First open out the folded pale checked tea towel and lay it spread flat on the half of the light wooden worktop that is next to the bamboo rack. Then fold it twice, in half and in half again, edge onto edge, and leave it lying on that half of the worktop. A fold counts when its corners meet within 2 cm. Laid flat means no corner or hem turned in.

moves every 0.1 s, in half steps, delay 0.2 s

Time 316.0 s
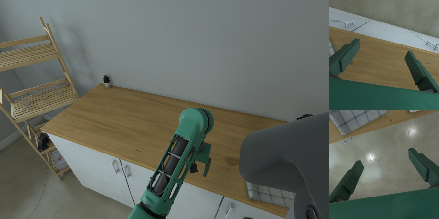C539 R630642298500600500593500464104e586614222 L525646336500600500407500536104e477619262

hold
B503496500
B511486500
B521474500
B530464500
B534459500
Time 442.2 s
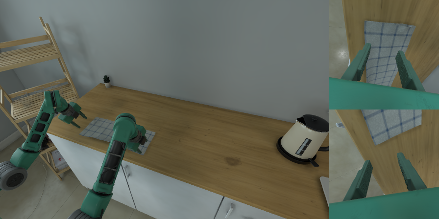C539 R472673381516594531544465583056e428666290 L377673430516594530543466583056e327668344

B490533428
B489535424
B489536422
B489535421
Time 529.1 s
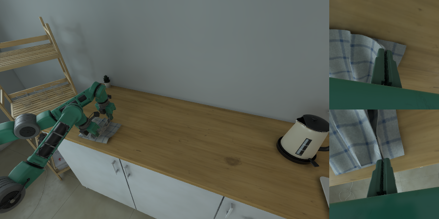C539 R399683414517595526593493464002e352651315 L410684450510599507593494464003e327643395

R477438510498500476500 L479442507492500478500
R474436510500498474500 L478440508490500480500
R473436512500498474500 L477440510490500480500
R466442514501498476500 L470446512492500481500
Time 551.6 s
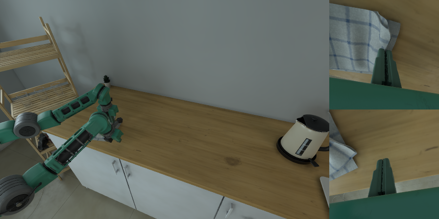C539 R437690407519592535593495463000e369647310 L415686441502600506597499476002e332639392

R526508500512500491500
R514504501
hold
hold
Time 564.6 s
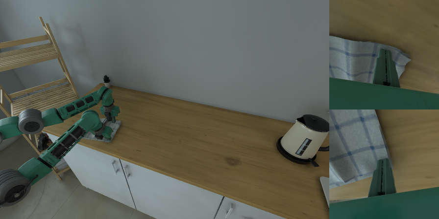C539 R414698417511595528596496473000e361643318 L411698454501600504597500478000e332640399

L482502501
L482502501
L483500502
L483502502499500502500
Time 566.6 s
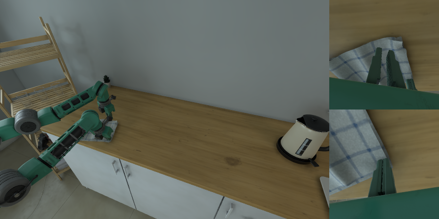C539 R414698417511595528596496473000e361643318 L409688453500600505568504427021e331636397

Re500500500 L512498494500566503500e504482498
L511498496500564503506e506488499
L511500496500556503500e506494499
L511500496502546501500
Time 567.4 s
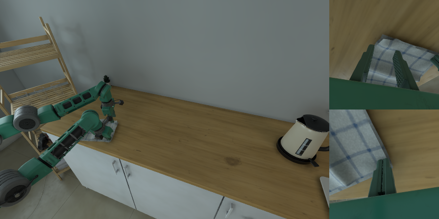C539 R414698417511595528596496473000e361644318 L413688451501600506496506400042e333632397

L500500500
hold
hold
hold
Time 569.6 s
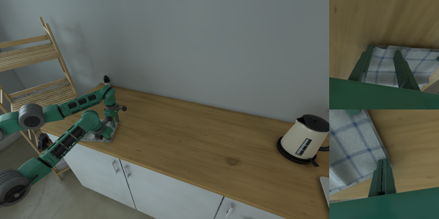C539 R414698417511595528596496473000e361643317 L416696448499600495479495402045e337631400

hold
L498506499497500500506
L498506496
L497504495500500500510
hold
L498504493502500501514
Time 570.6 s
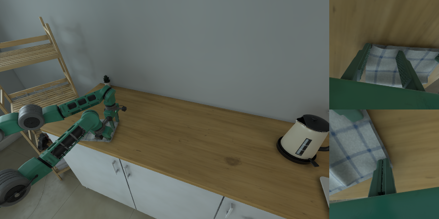C539 R414698417511595528596496473000e361643318 L415696447499600496479496402059e336633399

hold
hold
hold
L501484498500500500497
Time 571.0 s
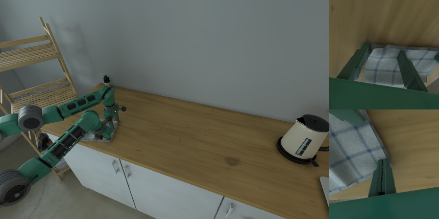C539 R414698417511595528596496473000e361643318 L415696447499600496479496402063e336633399

L504468501503500500490
L513472510506494499490
L520492516506488499464
L528502519508486499500
L531504522510486497463
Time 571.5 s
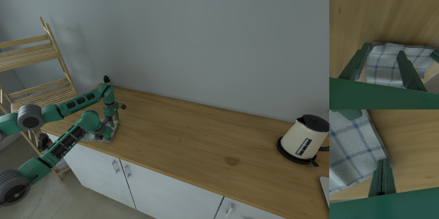C539 R414698417511595528596496473000e361643318 L417692448500600498482498402054e338629399

L525508520508486499500
R500504500 L518510516506490499500
L507516513504494498500e506492502
Re500498500 L497524510e496526502
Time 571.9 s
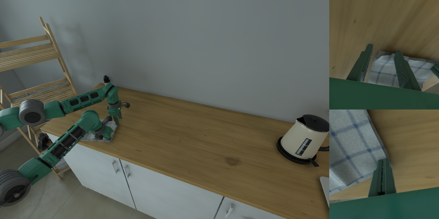C539 R414698417511595528596496473000e361643318 L422693452500600504492504400039e342621401

L488522506
R500506497 L489506501
L489500501
L488502499
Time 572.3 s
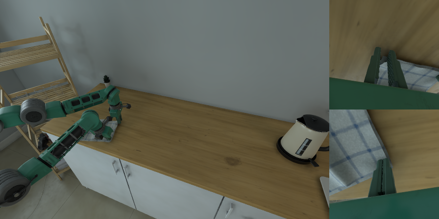C539 R414698418511595528596496473000e361643318 L422696454501600505493505400016e341626401

L490504500
L493502499
L494504501
L497508500
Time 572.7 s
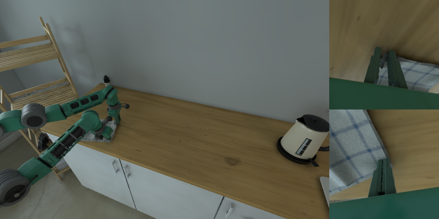C539 R414698417511595528596496473000e361643317 L420697454501600505493505400016e339632400

L498508499
L500506497
hold
hold
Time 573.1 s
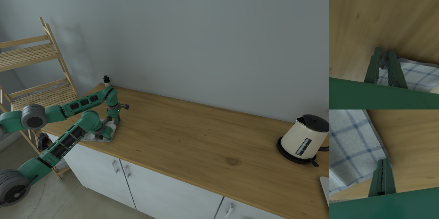C539 R414698418511595528596496473000e361643317 L419698454501600505493505400016e339633400

hold
R500508497 L498504499
L498506499
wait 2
L499506502
L499506504
L499506507
L501506508
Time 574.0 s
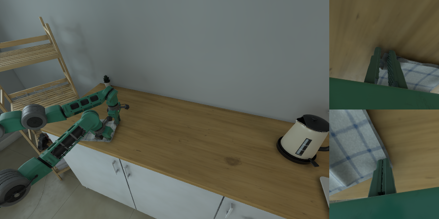C539 R414698418511595528596496473000e361643317 L419698454501600505493505400016e339632401

L500506510
L500506510
L499506512
L499506512
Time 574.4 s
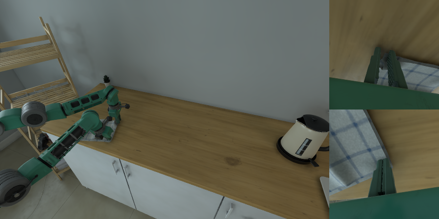C539 R414698418511595528596496473000e361643317 L420698456501600504493504400016e340629402

R500510497
hold
hold
hold
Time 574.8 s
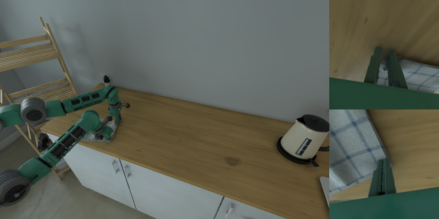C539 R415698418511595528596496473000e361643317 L420698458501600505493505400016e341624403

L499508502503500500500
R500512497 L499508502505500497500
L500508500507500495500
R498514496 L497510500507500495500
L498510503507500495500
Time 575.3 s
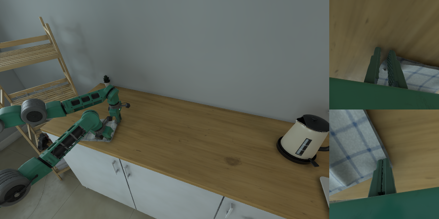C539 R415698418511595528596496473000e361643318 L420698458502600506494506400016e340628402

L496510505505500497500
L498510506504500498500
L498510509504500498500
L497512510
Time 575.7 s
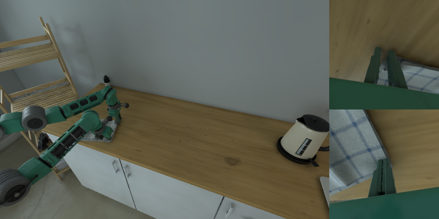C539 R415698418511595528596496473000e361643318 L421698458506599510494510401016e337636401

L497512510
hold
L495512506
hold
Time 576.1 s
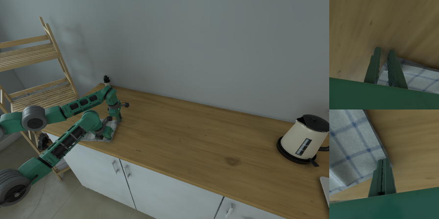C539 R415698418511595528596496473000e361643318 L421698460507599511494511401016e337635401

L496510499
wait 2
R497512495 L496508499
R497510495 L496504499
R498508496 L498498499
R498506496 L501492498
R498504496 L508484496501500496500
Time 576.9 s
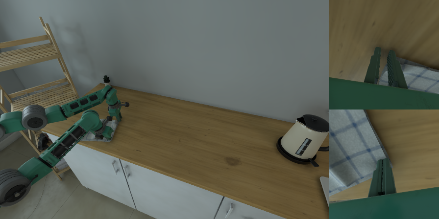C539 R415698418511595528596496473000e361643318 L421698461507599511494512401016e337635401

L513478493502500491514
L511472486
L509462479500502497530
L504460472
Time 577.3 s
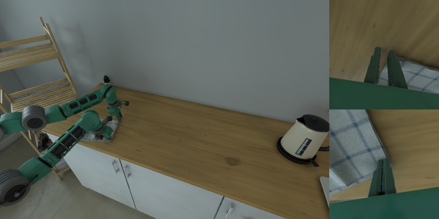C539 R414698418511595528596496473000e361643318 L422695460509599512494512401016e337636401

L495470471500500500500
L493486479
hold
hold
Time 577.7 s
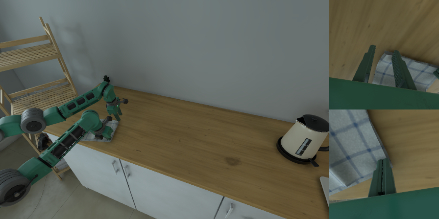C539 R414698418511595528596496473000e361643318 L423687455511599512494513401041e336638398

hold
L493506499499500502491
L487510497498500503474
L479514494495500503500
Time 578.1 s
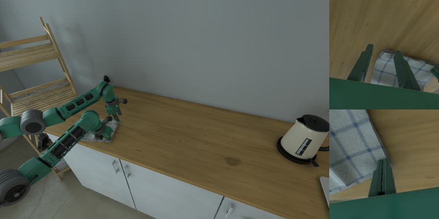C539 R414698417511595528596496473000e361643318 L423686454511599512494513401046e336639397

L476516492493500505461
L475520493492500507500
L475524493492500507467
L481530495
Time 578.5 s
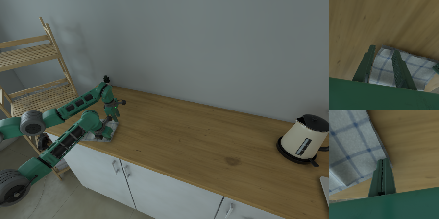C539 R414698417511595528596496473000e361643318 L418690453508599508494509401028e334641398

L487538497
L494534498499500502500
L498524499
L500514500
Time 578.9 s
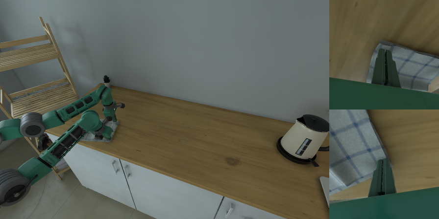C539 R414698417511595528596496473000e361643318 L415696452505600506493506400000e333645397

hold
L503504500500502500500
L507504498500506500500
L511504499502510501500
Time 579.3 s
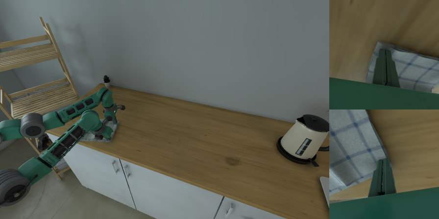C539 R414698417511595528596496473000e361643318 L415698452505600505493505400000e333644398

L514504498502512501500
L515504497500512500500
L515504497500512500500
L515504497502514501500
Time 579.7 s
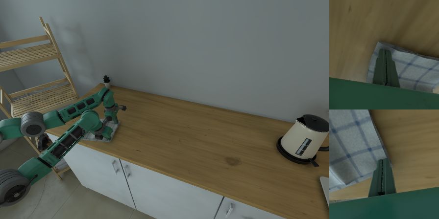C539 R414698418511595528596496473000e361643318 L417698452505600505486506401000e335641398

L515504497502514501500
L517504495500512500500
L514504495500512500500
L511504496500510500500
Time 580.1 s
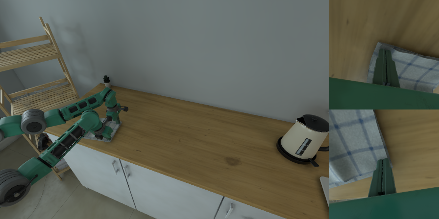C539 R414698418511595528596496473000e361643318 L421698451505600505477506403000e337637398

L509504495500508500500
L507498498
L504490498500502500515
L503476500
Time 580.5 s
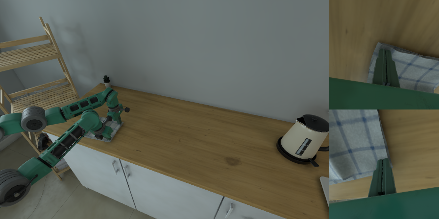C539 R414698418511595528596496473000e361643318 L423698451505600505470506405000e339634399

L507460498501500498536
L507450498505500494500
L505450497507500491540
L504458495506500489540
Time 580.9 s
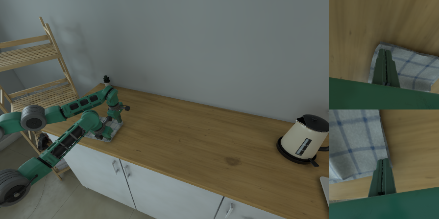C539 R414698418511595528596496473000e361643318 L424693451505600505470507405002e339633399

L505468497506500492537
L503484500
hold
hold
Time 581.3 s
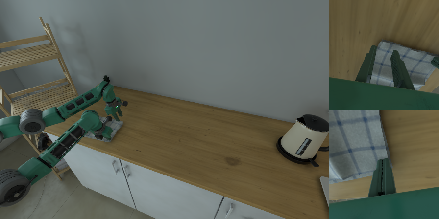C539 R414698418511595528596496473000e361643318 L425684450513599511471514405041e337638396

hold
R499484494 L488482499
R501462493500500500514 L474462500500500500503
R501450493 L455456508500498497500
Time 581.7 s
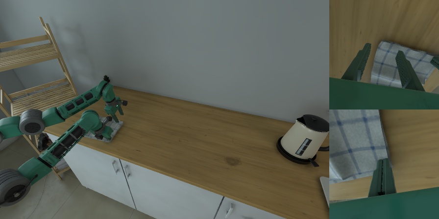C539 R414698417511595528596496473000e361643317 L425684450512599511471514405056e336638396

R502450494500500500532 L440464514500494497506
R501454488 L427466519500490497500
R501452486500500500540 L418466520501490498503
R504456482500500500540 L414468522501488498500
